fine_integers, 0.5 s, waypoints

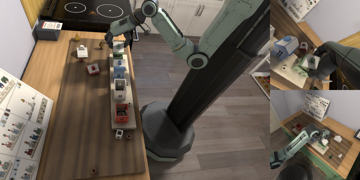R 416 -311 159, -8 -20 -98, 93 -38 0, 54, tips 20 18 149, 31 91 150, 8 91 150, -13 52 67. Base. Camera 765 324 695, -41 -47 -78, -86 49 15
41607,-31082,15869,24962,16807,-2678,5354,1994,1807,14878,3092,9075,14996,847,9068,15006,-1333,5167,6717,0,0,0

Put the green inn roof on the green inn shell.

41555,-31148,14394,24932,16827,-2704,3870,1982,2864,14777,2991,8532,14977,828,8501,14890,-1331,5170,6710,0,1,0
